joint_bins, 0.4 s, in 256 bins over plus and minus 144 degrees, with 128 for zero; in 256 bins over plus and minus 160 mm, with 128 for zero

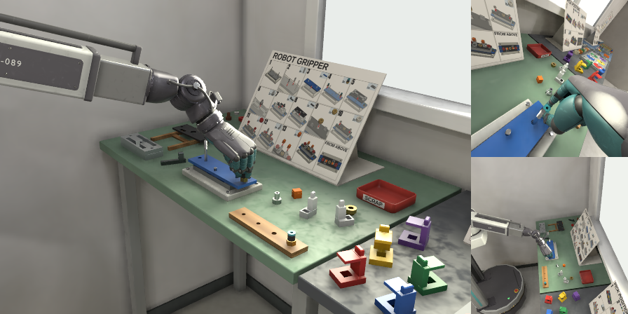R joints 30 73 88 -33 -46 77, 589 -374 59, 22 3 -97, 9 -100 -1, 0, tips 12 38 121, 16 60 122, 7 32 71, -8 29 65, -17 31 57. Torso joints 708. Base. Camera -281 -968 529, 76 53 -38, 58 -82 0

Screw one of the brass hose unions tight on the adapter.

129 128 126 130 130 124 0 123 118 133 126 138 131 128 128 128 128 128 128 128 128 128 128 128 128 128
